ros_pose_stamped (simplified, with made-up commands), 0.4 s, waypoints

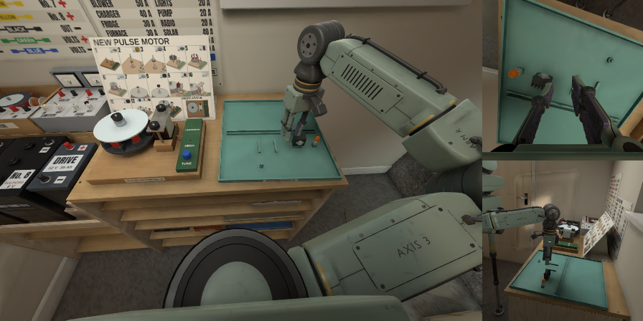R 634 -192 95, -1 1 -100, -27 96 1, 32. Base. Head -3 52. Camera 231 -5 466, 62 -4 -78, -6 -100 0
pose: {position: {x: 0.6344, y: -0.1916, z: 0.0947}, orientation: {x: 0.135, y: -0.991, z: -0.004, w: 0.003}}
gripper: {position: 0.0325}
base: {forward: 0.0000, left: 0.0000, turn_left: 0.000}
head: {pan: -0.057, tilt: 0.901}

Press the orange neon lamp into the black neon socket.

pose: {position: {x: 0.6494, y: -0.2963, z: 0.0923}, orientation: {x: 0.128, y: -0.992, z: -0.001, w: 0.001}}
base: {forward: -0.0001, left: -0.0001, turn_left: 0.000}
head: {pan: -0.055, tilt: 0.899}
